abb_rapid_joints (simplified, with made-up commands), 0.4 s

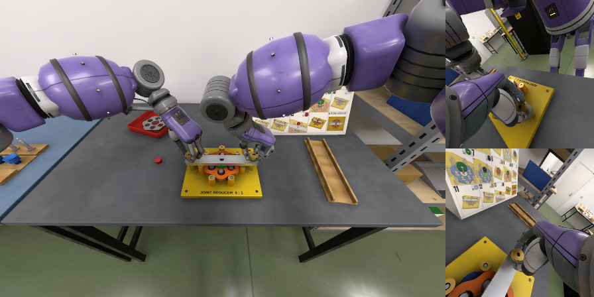R joints 139 15 -117 100 93 -101 161, 486 -94 84, 0 0 -100, 14 -99 0, 20, tips 12 30 123, 24 66 125, 5 63 124, -10 43 56. L joints 122 39 -97 84 130 -78 -83, 489 103 85, 0 -1 -100, 53 85 -1, 21, tips 14 -29 124, 24 -64 125, 6 -66 125, -10 -43 56. Torso joints 386. Base. Head 0 45. Camera 181 0 418, 71 0 -71, 0 -100 0
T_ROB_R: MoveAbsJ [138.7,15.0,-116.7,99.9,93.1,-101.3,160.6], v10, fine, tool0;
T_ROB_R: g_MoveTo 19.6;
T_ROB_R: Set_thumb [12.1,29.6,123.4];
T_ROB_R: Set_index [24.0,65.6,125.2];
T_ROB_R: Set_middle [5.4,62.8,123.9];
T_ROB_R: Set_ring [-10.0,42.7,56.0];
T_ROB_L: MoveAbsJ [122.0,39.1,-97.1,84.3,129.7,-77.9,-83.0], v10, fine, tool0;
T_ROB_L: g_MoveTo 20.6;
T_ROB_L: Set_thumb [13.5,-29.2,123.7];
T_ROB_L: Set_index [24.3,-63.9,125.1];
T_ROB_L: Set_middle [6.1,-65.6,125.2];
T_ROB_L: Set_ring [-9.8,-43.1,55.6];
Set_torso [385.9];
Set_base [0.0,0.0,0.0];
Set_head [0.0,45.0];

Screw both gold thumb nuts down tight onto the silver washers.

T_ROB_R: MoveAbsJ [137.6,12.3,-117.4,91.8,100.5,-103.8,168.3], v100, fine, tool0;
T_ROB_R: g_MoveTo 4.9;
T_ROB_R: Set_thumb [22.0,55.1,113.8];
T_ROB_R: Set_index [21.1,50.0,119.7];
T_ROB_R: Set_middle [5.4,55.8,121.4];
T_ROB_R: Set_ring [-9.9,41.9,55.7];
T_ROB_L: MoveAbsJ [120.4,34.0,-94.7,78.2,128.6,-88.1,-94.1], v80, fine, tool0;
T_ROB_L: g_MoveTo 5.7;
T_ROB_L: Set_thumb [15.8,-52.9,115.2];
T_ROB_L: Set_index [21.3,-52.5,121.1];
T_ROB_L: Set_middle [6.2,-53.4,120.1];
T_ROB_L: Set_ring [-9.8,-42.6,55.8];
Set_base [0.0,-0.1,0.0];
Set_head [0.1,44.9];
